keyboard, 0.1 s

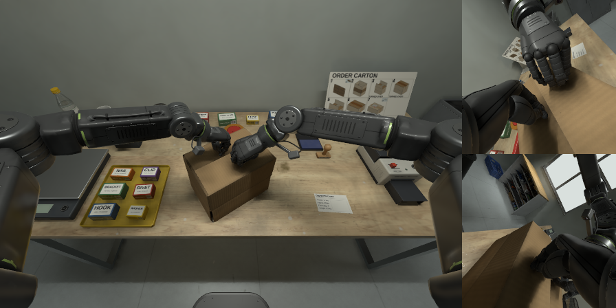R 31 450 356, -22 95 22, -90 -11 -41, 0, tips 11 43 102, 18 38 104, 3 42 105, -10 42 102, -23 44 92. L -29 454 405, 4 100 3, -86 5 -51, 0, tips 12 -43 101, 17 -31 101, 6 -43 104, -11 -42 102, -24 -74 92. Base. Head 0 49. Camera 1541, 0 75 66, 100 0 0

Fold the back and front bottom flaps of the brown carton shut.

R> f1
